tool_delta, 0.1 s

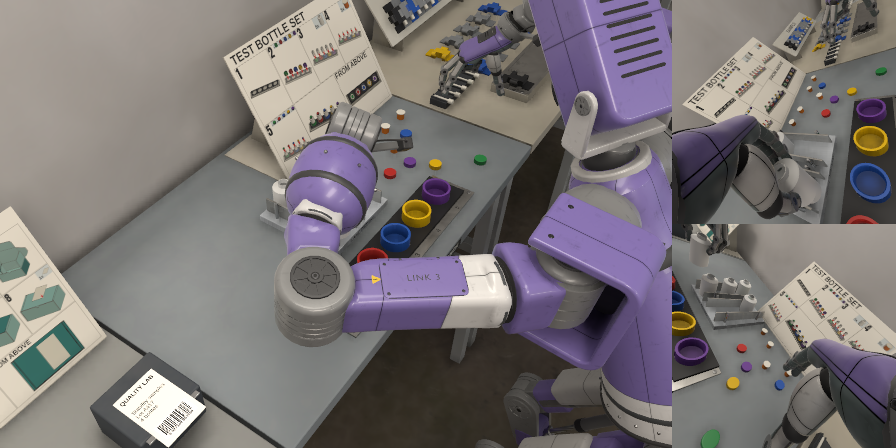R 285 761 1195, 0 100 0, -100 0 10, 96, tips 15 -12 123, 24 105 124, 6 106 125, -10 40 66. L 17 759 884, -1 100 0, 16 0 -99, 35, tips 15 -21 124, 24 -71 125, 6 -71 125, -10 -41 57. Base. Camera 922, -1 70 72, 100 1 0

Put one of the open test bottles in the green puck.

R500500500500500500500t500500500i500500500m499500500r500500500 L490553515499500500485t502481496i499510498m500509497r500500500 B500500500
